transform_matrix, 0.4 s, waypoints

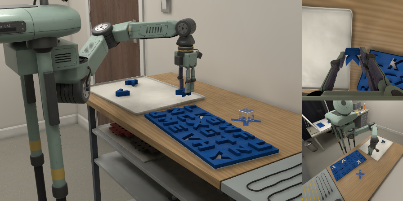R 695 -50 79, 0 0 -100, 10 -99 0, 39. Base. Camera -225 -1324 517, 49 82 -30, 86 -51 -2
matrix: 0.995 0.103 -0.001 0.695 0.103 -0.995 0.004 -0.050 0.000 -0.004 -1.000 0.079; gripper: 0.039
base: 0.000 0.000 0.000

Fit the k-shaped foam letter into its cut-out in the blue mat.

matrix: 0.792 0.611 -0.002 0.676 0.611 -0.792 -0.001 -0.123 -0.002 0.000 -1.000 0.079; gripper: 0.038
